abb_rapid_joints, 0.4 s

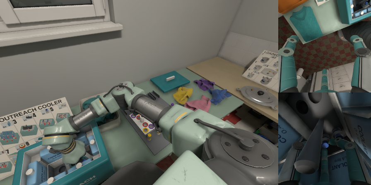R joints 75 6 -102 90 -131 97 -52, 420 29 104, -8 -6 -100, 33 -94 3, 28, tips 0 -22 146, 20 11 145, -18 10 146. L joints -14 133 16 85 -85 112 -119, 412 466 541, 0 0 -100, 0 -100 0, 142, tips 0 82 147, 71 -41 147, -71 -41 147. Torso joints 487. Base. Head -38 41. Camera 92 -49 730, 59 -47 -66, -62 -79 0
T_ROB_R: MoveAbsJ [74.8,6.1,-101.6,90.1,-131.0,97.1,-52.0], vmax, fine, tool0;
T_ROB_R: g_MoveTo 27.7;
T_ROB_R: Set_thumb [0.0,-22.2,146.5];
T_ROB_R: Set_index [19.9,10.9,145.5];
T_ROB_R: Set_middle [-18.1,10.1,146.0];
T_ROB_L: MoveAbsJ [-13.7,132.9,16.4,85.3,-84.9,111.5,-118.7], vmax, fine, tool0;
T_ROB_L: g_MoveTo 142.1;
T_ROB_L: Set_thumb [0.0,82.0,146.6];
T_ROB_L: Set_index [71.1,-41.0,146.5];
T_ROB_L: Set_middle [-71.1,-41.0,146.5];
Set_torso [486.8];
Set_base [0.0,0.0,0.0];
Set_head [-38.1,41.2];

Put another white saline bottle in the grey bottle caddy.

T_ROB_R: MoveAbsJ [80.2,6.9,-99.5,94.3,-127.7,100.9,-51.6], vmax, fine, tool0;
T_ROB_R: g_MoveTo 28.8;
T_ROB_R: Set_thumb [0.0,-22.7,146.5];
T_ROB_R: Set_index [18.8,10.4,146.0];
T_ROB_R: Set_middle [-19.1,11.1,146.0];
T_ROB_L: MoveAbsJ [-13.7,132.9,16.4,85.4,-84.9,111.5,-118.7], vmax, fine, tool0;
Set_base [0.0,0.1,0.0];
Set_head [-37.9,41.2];
